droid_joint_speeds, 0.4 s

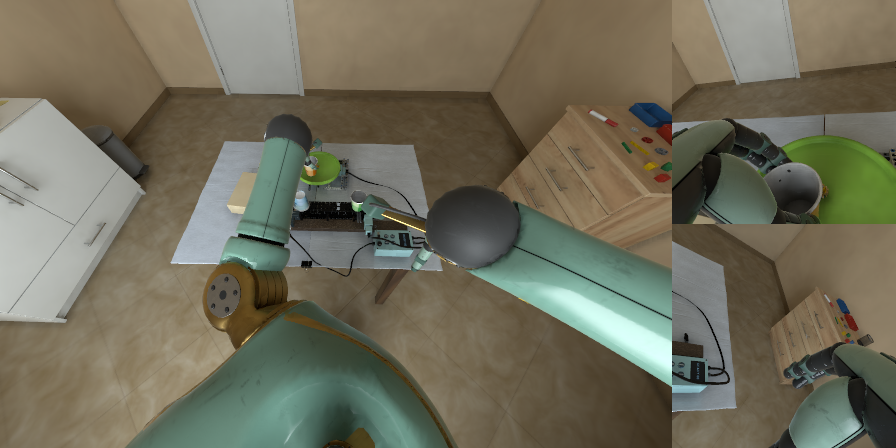R joints 142 0 85 100 104 82 -82, 323 64 1073, 0 0 -100, 100 0 0, 81, tips 13 -10 103, 18 89 104, 3 89 105. L joints 116 31 -39 79 -53 22 112, 432 526 863, 50 -15 -85, -23 -97 3, 40, tips 13 -13 104, 18 -65 106, 3 -65 105. Torso joints 655. Camera 104 56 1382, 36 39 -85, 73 -69 0

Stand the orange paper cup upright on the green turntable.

[0.00, -0.01, 0.00, -0.01, 0.00, 0.00, 0.00, 0.00, 0.000, 0.000, 0.000, 0.000, 0.000, 0.000, 0.000, 0.000, 0.000, -0.03, 0.01, 0.01, -0.01, 0.02, 0.01, -0.01, 0.43, 0.001, 0.011, 0.000, 0.000, -0.011, 0.000, 0.000, -0.010, 0.000, 0.000]
